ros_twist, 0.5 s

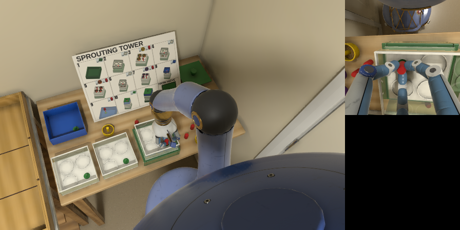R 341 10 76, -15 -8 -99, 53 83 -15, 12, tips 0 -15 146, 11 6 146, -12 7 145. Base. Camera -35 242 1047, 42 -27 -86, -41 -91 9

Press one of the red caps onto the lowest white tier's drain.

twist: {linear: {x: 0.001, y: -0.001, z: 0.008}, angular: {x: 0.00, y: 0.00, z: 0.00}}
gripper: {position: 0.000}
thumb: {thumb_x: 0.000, thumb_y: 0.000, thumb_z: 0.000}
index: {index_x: 0.000, index_y: 0.000, index_z: 0.000}
middle: {middle_x: 0.000, middle_y: 0.000, middle_z: 0.000}
cmd_vel: {linear: {x: 0.000, y: 0.000}, angular: {z: 0.000}}
